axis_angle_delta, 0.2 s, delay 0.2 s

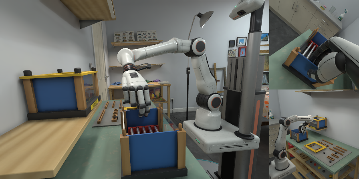R 533 242 136, -3 6 -100, -15 99 6, 23, tips 21 44 177, 33 88 178, 9 89 178, -14 58 93, -31 56 82. Base. Camera 599 813 342, -7 -98 -18, -100 8 -5

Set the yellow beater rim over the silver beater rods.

position: 0.0 0.0 1.1; gripper: 4.2; thumb: 0.0 -1.1 0.0; index: 0.0 1.2 0.0; middle: 0.0 1.1 0.0; ring: 0.0 -0.1 0.2; little: 0.1 -0.1 0.4
base: 0.0 0.0 0.0
